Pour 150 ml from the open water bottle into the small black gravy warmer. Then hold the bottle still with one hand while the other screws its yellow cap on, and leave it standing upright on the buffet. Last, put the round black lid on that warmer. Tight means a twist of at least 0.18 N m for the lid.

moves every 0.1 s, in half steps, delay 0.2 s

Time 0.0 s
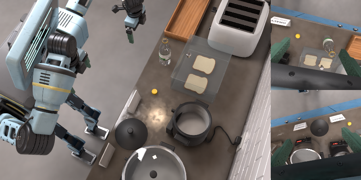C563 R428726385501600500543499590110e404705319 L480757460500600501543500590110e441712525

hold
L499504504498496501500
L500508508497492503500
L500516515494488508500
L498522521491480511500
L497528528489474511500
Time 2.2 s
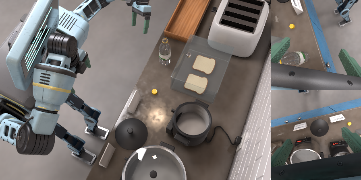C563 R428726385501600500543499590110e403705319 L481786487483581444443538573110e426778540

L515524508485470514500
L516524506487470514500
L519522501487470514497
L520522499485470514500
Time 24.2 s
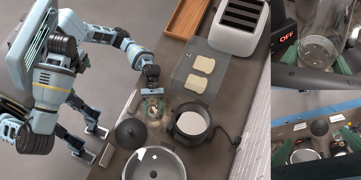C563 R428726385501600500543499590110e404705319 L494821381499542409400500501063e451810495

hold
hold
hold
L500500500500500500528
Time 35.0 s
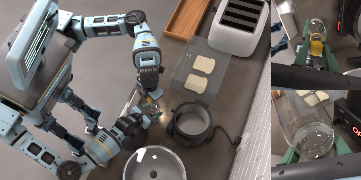C563 R500822392567547558565501424062e406788309 L493785387500600500564500423030e481744462

L505510505
L505510503
L502510501
L500512500
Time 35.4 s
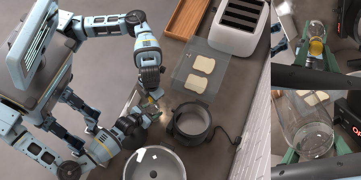C563 R500822392567547558565501424062e406788309 L495787388500600500564500423030e481746463

L498512499
L500512500
L500510500
L500510500
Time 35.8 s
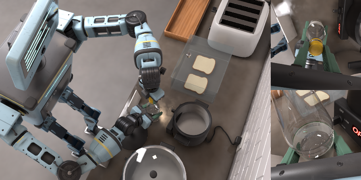C563 R500822392567547558565501424062e406788309 L495790388500600500564500423030e481747463

L500500500
hold
hold
hold
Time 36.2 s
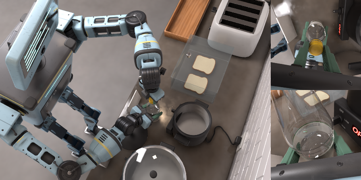C563 R500822392567547558565501424062e406788309 L495790388500600500564500423030e481747464

hold
hold
L499500498500506500500
L499502498500534500500
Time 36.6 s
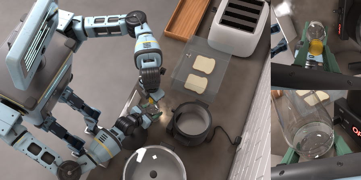C563 R500822392567547558565501424062e406788309 L495790388500600500564500423030e481747463

L499504498500564500500
L500504500498576501500
L500504500498580501500
L500504500498580501500
